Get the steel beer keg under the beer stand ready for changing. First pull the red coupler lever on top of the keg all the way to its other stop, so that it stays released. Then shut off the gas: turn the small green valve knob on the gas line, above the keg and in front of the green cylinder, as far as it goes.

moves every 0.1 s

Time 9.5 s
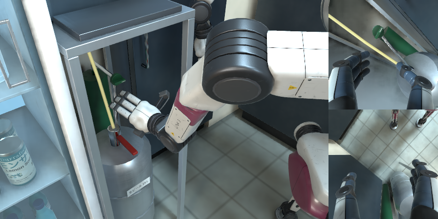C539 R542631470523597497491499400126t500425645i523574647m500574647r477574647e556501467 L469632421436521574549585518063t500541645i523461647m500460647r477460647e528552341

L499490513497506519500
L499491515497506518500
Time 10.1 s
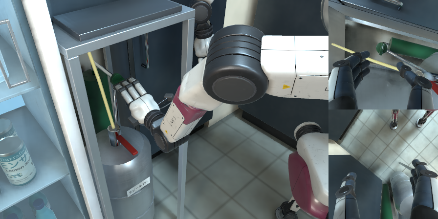C539 R542631470523597497491499400126t500425645i523574647m500574647r477574647e556501467 L469627430443503582515599507063t500541645i523461647m500460647r477460647e530557349

L501498504499502505500
hold
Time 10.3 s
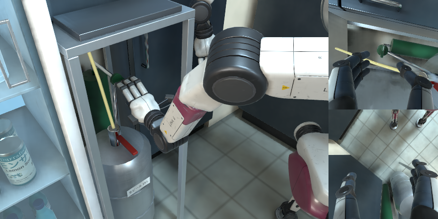C539 R542631470523597497491499400126t500425645i523574647m500574647r477574647e556501467 L470626431444501583511599506063t500541645i523461647m500460647r477460647e530558349

L500500500500500500500
hold
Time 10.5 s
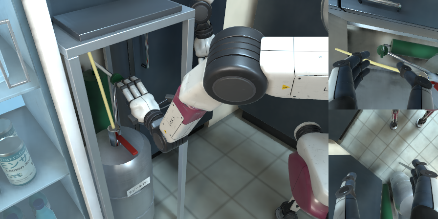C539 R542631470523597497491499400126t500425645i523574647m500574647r477574647e556501467 L470626431444501583511599506063t500541645i523461647m500460647r477460647e530558349

hold
L494499512t500492500i500508500m500508500r500508500
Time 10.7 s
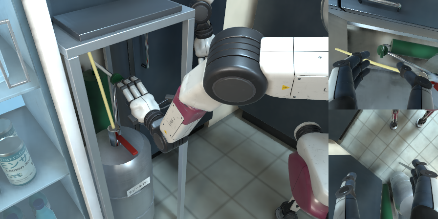C539 R542631470523597497491499400126t500425645i523574647m500574647r477574647e556501467 L470626431444501583511599506063t500541645i523461647m500460647r477460647e530558349

L488499524t500488500i500512500m500512500r500512500
L487499528t500488500i500512500m500512500r500512500
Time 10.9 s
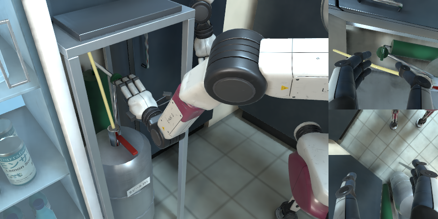C539 R542631470523597497491499400126t500425645i523574647m500574647r477574647e556501467 L467626436444501583511599506052t500536645i523467647m500466647r477466647e531561352

L489498524t500488500i500512500m500512500r500512500
L492497518t500488500i500513500m500512500r500512500
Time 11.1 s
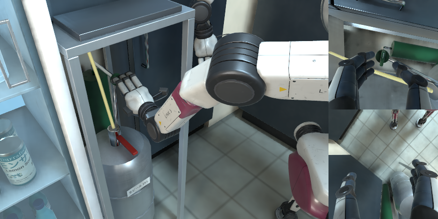C539 R542631470523597497491499400126t500425645i523574647m500574647r477574647e556501467 L465626441444501583511599506039t500529645i523474647m500473647r477473647e533563356

L495499513t500488500i500513500m500512500r500512500e503508504
L497499508t500488500i500511500m500512500r500512500e501507499
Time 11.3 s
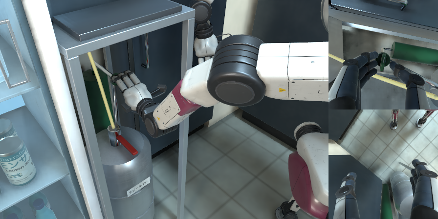C539 R542631470523597497491499400126t500425645i523574647m500574647r477574647e556501467 L464625444444501583511599506024t500522645i523482647m500480647r477480647e533565357

L498500504t500495500i500506500m500506500r500506500e500505497
Lt500494500i500504500m500505500r500505500
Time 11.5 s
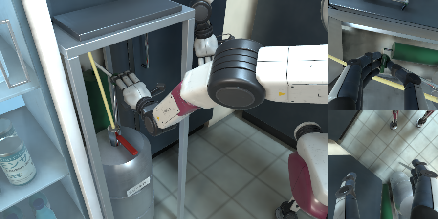C539 R542631470523597497491499400126t500425645i523574647m500574647r477574647e556500467 L463625445444501583511599506013t500517645i523487647m500486647r477486647e533566356

Lt500497499i500502499m500501499r500502499
Lt500492496i500504498m500504498r500505498
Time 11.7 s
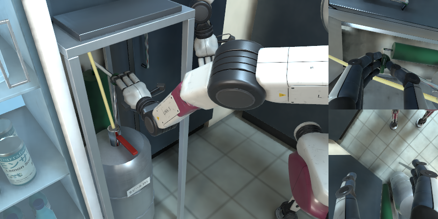C539 R542631470523597497491499400126t500425645i523574647m500574647r477574647e556501467 L463625446444501583511599506010t500515645i523488647m500487647r477486647e533566356

Lt500487494i500507497m500507497r500508497
Lt500490495i500505498m500506498r500507497
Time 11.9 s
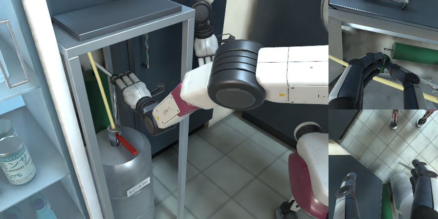C539 R542631470523597497491499400126t500425645i523574647m500574647r477574647e556501467 L463625446444501583511599506007t500512643i523491646m500488646r477486647e533567356

L500500500503500496500t500484492i500508497m500509496r500512495
L500500499508500488500t500480488i500510495m500512494r500515493
